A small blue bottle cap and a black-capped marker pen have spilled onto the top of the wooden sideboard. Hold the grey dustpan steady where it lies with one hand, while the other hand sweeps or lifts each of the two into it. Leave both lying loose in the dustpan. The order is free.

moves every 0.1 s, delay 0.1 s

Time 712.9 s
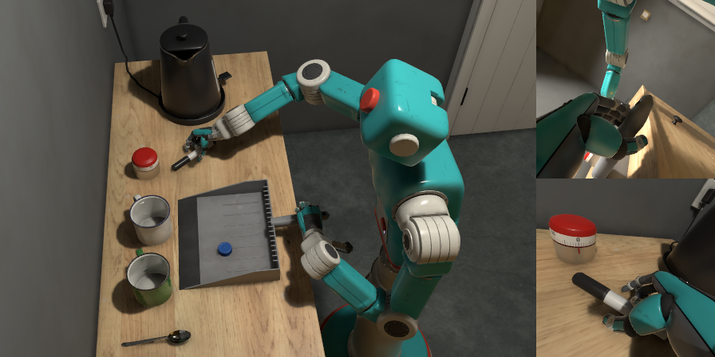C551 R455776493460582459429500570020t510511582i510552583m504529549r494526543l486525540e531731509 L525766438492578563509563423020t509490582i514460582m502460583r492455580l481459572e569776383

Rt500504500i500495500
Rt500504500i500494500
Rt500504500i500494500
Rt500504500i500493500
Rt500505500i500493500
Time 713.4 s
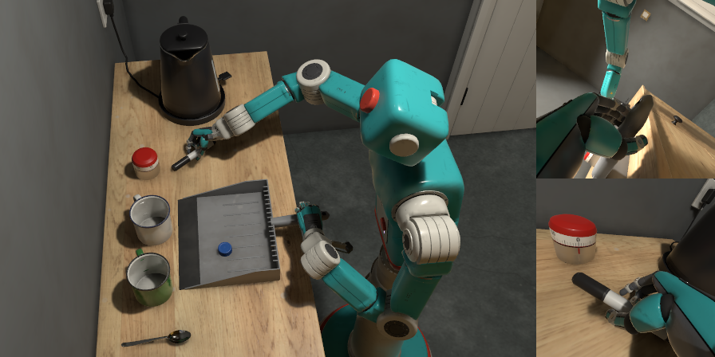C551 R455776493460582459429500570011t510516582i510545583m504529549r494526543l486525540e531731509 L525766438492578563509563423020t509490582i514460582m502460583r492455580l481459572e569776383

Rt500505500i501493500
Rt500503500
Rt500505498i501492497l500500499
Rt500509497i501489496m500500498r500500498l501500498
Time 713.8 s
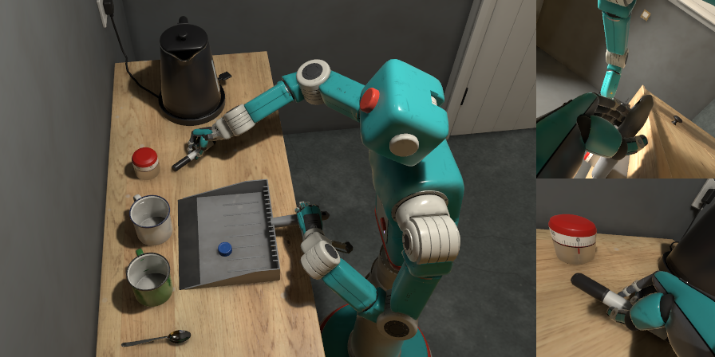C551 R455776493460582459429500570008t510518583i511542584m504529549r494526543l486525540e531731509 L525766438492578563509563423020t509490582i514460582m502460583r492455580l481459572e569776383

Rt501510497 Li499510496m501503499l501501500
Rt501512497i502490497m500500498l501500498
Rm500500498r500500498
Rm500500498l500500498
